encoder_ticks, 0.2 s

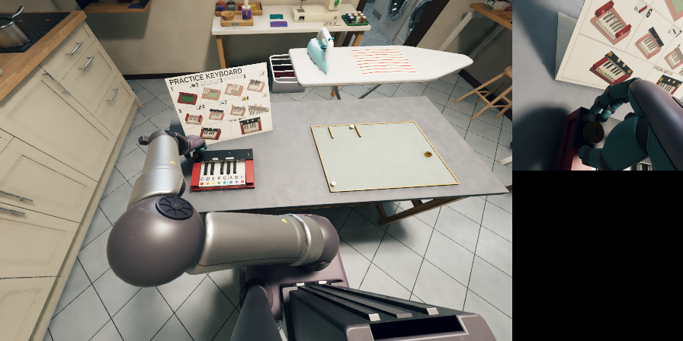R joints -93 48 -56 94 8 39 63, 440 371 75, -3 0 -100, 96 -27 -3, 41, tips 15 19 125, 24 76 125, 6 74 125, -10 40 64, -21 39 59. Torso joints 578. Base. Head -4 60. Camera 7 151 666, 50 -4 -87, -8 -100 0
994,2593,1410,3120,2142,2496,2762,41,15,19,125,24,76,125,6,74,125,-10,40,64,-21,39,59,578,0,0,2048,1998,2731

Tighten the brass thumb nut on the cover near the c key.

1125,2447,1585,3226,2091,2255,2448,40,15,19,125,24,75,125,6,74,125,-10,40,65,-22,39,60,578,0,0,2048,1997,2731
